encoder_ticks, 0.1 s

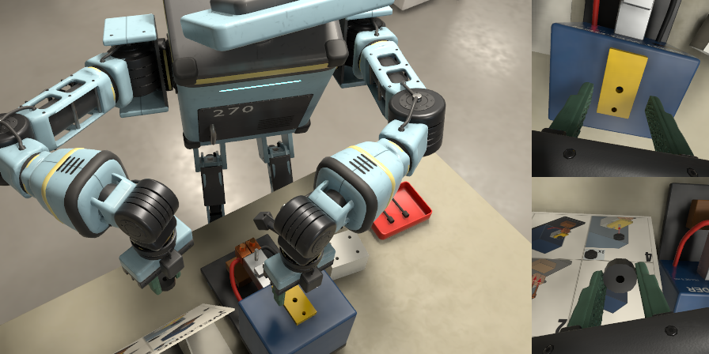R joints 130 44 -92 97 -78 98 -163, 513 -240 251, 0 -1 -100, -58 81 -1, 33. L joints 128 2 -96 62 -75 91 -100, 562 -18 220, -1 0 -100, -34 94 0, 58. Torso joints 428. Base. Camera 966 -173 1091, -60 14 -79, 21 98 2
3527,2553,1004,3148,1161,3165,195,33,3499,2069,952,2754,1194,3084,905,58,428,0,0,2048

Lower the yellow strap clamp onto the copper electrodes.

3527,2553,1004,3148,1161,3165,195,24,3501,2071,950,2761,1189,3080,910,62,428,0,0,2048
